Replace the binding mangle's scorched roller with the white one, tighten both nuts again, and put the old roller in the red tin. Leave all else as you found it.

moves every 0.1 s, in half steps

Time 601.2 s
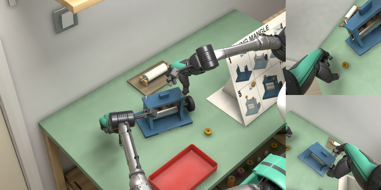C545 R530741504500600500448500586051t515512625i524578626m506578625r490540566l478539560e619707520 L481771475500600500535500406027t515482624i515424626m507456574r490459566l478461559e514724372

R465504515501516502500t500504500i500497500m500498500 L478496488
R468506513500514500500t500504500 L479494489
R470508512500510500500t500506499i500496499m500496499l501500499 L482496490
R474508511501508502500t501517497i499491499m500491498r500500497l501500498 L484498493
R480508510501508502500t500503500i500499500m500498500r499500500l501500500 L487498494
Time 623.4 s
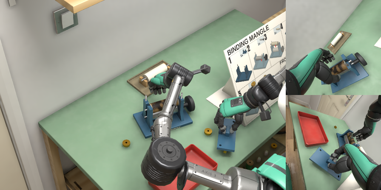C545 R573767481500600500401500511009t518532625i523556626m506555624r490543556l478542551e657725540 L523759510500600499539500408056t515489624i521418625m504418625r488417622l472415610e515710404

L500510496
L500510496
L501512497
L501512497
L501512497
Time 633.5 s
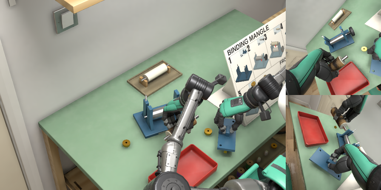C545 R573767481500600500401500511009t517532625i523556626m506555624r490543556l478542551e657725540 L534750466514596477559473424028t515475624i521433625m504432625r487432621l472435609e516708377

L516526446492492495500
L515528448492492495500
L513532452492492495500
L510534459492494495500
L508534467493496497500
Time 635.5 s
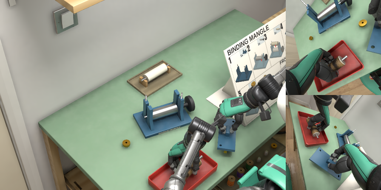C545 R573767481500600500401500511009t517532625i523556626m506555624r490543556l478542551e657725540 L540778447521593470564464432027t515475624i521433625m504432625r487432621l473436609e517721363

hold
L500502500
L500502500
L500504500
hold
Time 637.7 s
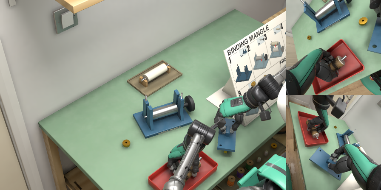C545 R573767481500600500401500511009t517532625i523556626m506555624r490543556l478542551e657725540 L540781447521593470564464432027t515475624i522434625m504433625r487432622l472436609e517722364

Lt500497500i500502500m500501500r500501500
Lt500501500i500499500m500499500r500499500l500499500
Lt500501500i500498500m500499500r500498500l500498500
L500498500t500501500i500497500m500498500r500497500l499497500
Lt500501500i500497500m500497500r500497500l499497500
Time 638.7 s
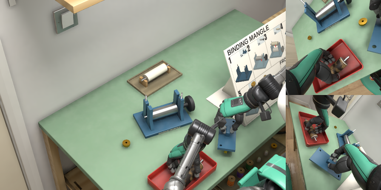C545 R573767481500600500401500511009t517532625i523556626m506555624r490543556l478542551e657725540 L540780447521593470564464432047t515485624i521425625m504423625r487423622l472421609e517722364

Li500491501
L500502500500500500500
Lm500499500
hold
L497502499
Li501492501m500501500
hold
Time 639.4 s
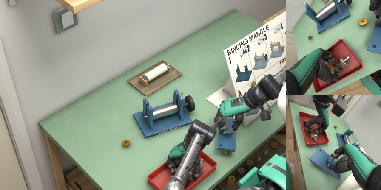C545 R573767481500600500401500511009t517532625i523556626m506555624r490543556l478542551e657725540 L540780447520593471564465432047t515484624i521422625m504421625r487423622l473421609e517722363

hold
L500492500m500501500
L500480500
L500472500i500498500
L499468498i500505500
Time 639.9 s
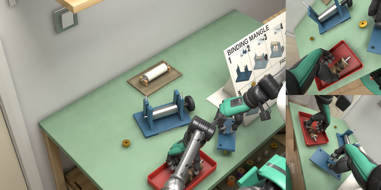C545 R573767481500600500401500511009t517532625i523556626m506555624r490543556l478542551e657725540 L540776448521593470564464432050t515484624i521416626m504422625r487423622l473421609e517721363

L500462500i500507499
L499460503502500499500
L495458508504500500500
L492456510504500500500
L489456516507500500500
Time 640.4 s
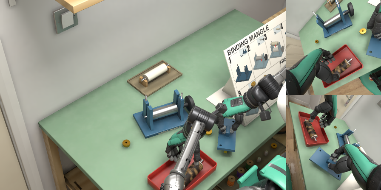C545 R573767481500600500401500511009t517532625i523556626m506555624r490543556l478542551e657725540 L538765449521594473564466431047t515484624i521423625m504422625r487423622l473421609e518719363

L487458520508500502500
L488460522508500502500
L487462525508502502500r500499500l500499500
L485464528509502504500
L481464533510504505500t500501500i500499500m500499500r500499500l500498500e500480514
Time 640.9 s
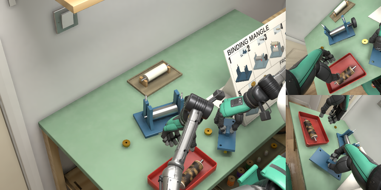C545 R573767481500600500401500511009t517532625i523556626m506555624r490543556l478542551e657725540 L534755456518596481564474428047t515484624i521423625m504422625r487422622l473420609e517716366

L478462540510506505500
L476462545510506505500t500502500i500498500m500498500r500498500l500498500
L476466548511506507500
L475466551514506508500t500502500i500498500m500498500r500498500l500498500
L475468555514506508500
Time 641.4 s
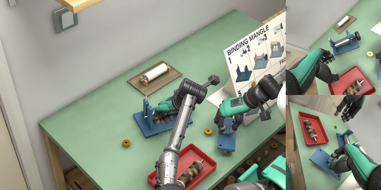C545 R573767481500600500401500511009t517532625i523556626m506555624r490543556l478542551e657725540 L527746469512599490560485422051t515486624i521420625m504420625r487420622l473417609e516711372

L473472559514506508500t500502500i500498500m500498500r500498500l500498500
L471474560514506508500e498484534
L471478560514506508500t500502500i500498500m500498500r500498500
L473486559513504506500
L473494559511502507500t500502500i500498500r500498500l500499500
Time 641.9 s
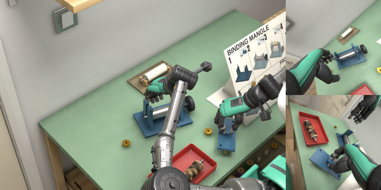C545 R573767481500600500401500511009t517532625i523556626m506555624r490543556l478542551e657725540 L520741486506600501557497418056t515488624i521418625m504418625r487417622l472416609e515708382

L471498560511500507500
L474498561510498505500t500502500m500499500l500498500
L478498563512498504500e500494542
L483496567512498504500i500499500m500498500r500499500
L487498570510496505500
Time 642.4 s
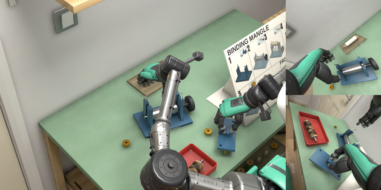C545 R573767481500600500401500512009t517532625i523556626m506555624r490543556l478542551e657725540 L513740503501600510558507419059t515490624i521416625m504416625r487416622l472413609e515707393

L489498573509496504500t500501500i500499500r500499500l500499500
L493500575511496503500e510492557
L497500575511496503500i500499500r500499500
L499498571509496504500
L499500571509496504500
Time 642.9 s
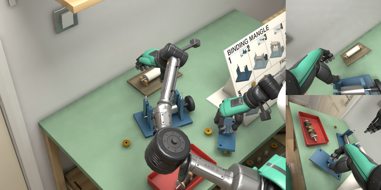C545 R573767481500600500401500511009t517532625i523556626m506555624r490543556l478542551e657725540 L512740523499598517560515421061t515491624i521415625m504415625r487415622l472412609e517706409

L500500568508496505500
L501502566508496505500
L502502564507496503500
L506506562505496504500
L509512560505496504500e529502555
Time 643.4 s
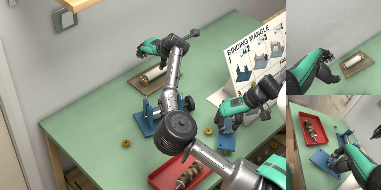C545 R573767481500600500401500511009t517532625i523556626m506555624r490543556l478542551e657725540 L512741541495597522562520424061t515491624i521415625m504415625r487415622l472412609e523707425

L512516561505494504500
L511522559505494504500
L511530556505496504500
L509530553505496504500
L510530550504496502500
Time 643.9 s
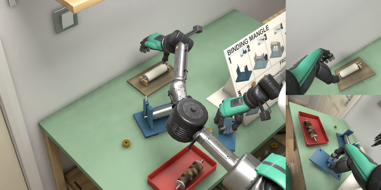C545 R573768481500600500401500512009t517532625i523556626m506555624r490543556l478542551e657725540 L514748556491597525564524427061t515491624i521415625m504415625r487415622l472412609e532711439

L512532542504496502500
L511530533
L507528526501498502500
L504528521
L502530518
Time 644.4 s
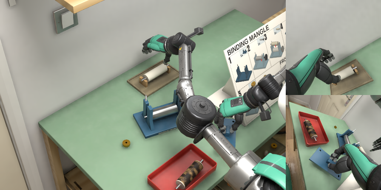C545 R573767481500600500401500511009t517532625i523556626m506555624r490543556l478542551e657725540 L516756564490596525565525429061t515491624i521415625m504415625r487415622l472412609e539717448

L500532514
L502532511
L503532508
L501532506
L499528503e498526504
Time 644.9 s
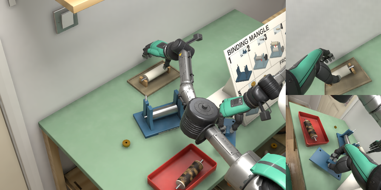C545 R573767481500600500401500511009t517532625i523556626m506555624r490543556l478542551e657725540 L516764567490596525565526429061t515491624i521415625m504415625r487415622l472412609e542722451

L498518501
hold
hold
hold
hold
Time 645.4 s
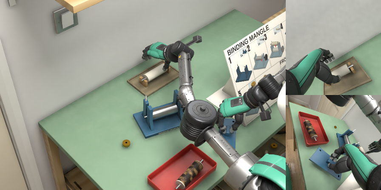C545 R573767481500600500401500511009t517532625i523556626m506555624r490543556l478542551e657725540 L516766567490596526565526429061t515491624i521415625m504415625r487415622l472412609e542725451

hold
L503506501
L503514501l500501500
L503520501e498520501
L503524501i500501500r500502500l500502500
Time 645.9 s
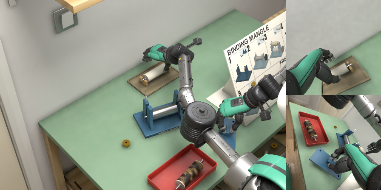C545 R573767481500600500401500512009t517532625i523556626m506555624r490543556l478542551e657725540 L517769567490596525565526429061t515491624i521415625m504415625r487415622l472413609e542727452

L503526501t501493500i499504501m500502500
L503524501t500498500i500502500
L503520501t501493500i500504500m500503500r500501500l500501500
L502516499t500501500i500500499m500501500
L500508500i500499500
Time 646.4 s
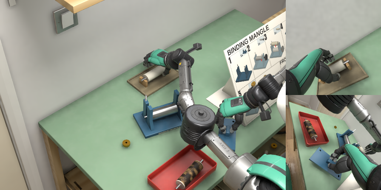C545 R573767481500600500401500511009t517532625i523556626m506555624r490543556l478542551e657725540 L517775567490596525565526429053t515486625i521419625m504418625r487417622l472415609e542730452

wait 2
Lt500501500
hold
L500502500
L500506500
L500508500
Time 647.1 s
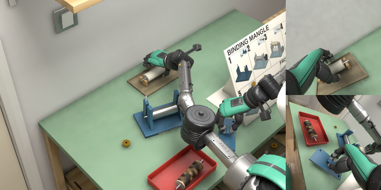C545 R573767481500600500401500511009t517532625i523556626m506555624r490543556l478542551e657725540 L517776568490596525565526429056t515488625i521417625m504418625r487417622l472415609e543731452

L499508498
L501508497
L501508497
hold
L500502500
